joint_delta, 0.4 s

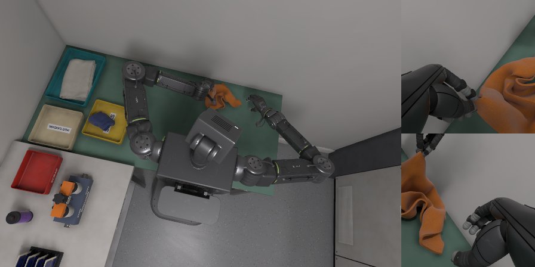R joints 65 79 -89 118 63 -9 16, 489 -227 97, 30 31 -90, 73 53 43, 35, tips 13 15 104, 18 63 105, 3 63 105, -11 64 103, -23 65 92. L joints 91 30 -102 119 39 -70 85, 498 10 129, 13 -3 -99, -95 27 -14, 0, tips 12 -39 104, 21 -45 106, 3 -36 104, -11 -38 102, -23 -40 91. Torso joints 692. Base. Camera -116 45 1213, 32 -4 -95, 21 -97 11

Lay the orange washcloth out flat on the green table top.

R499500501500499500501501t500500500i500499500m501500500r500501500l500500500 L514511506510508505491501t503481491i495514495m501503498r500500500l500500500 B500500500
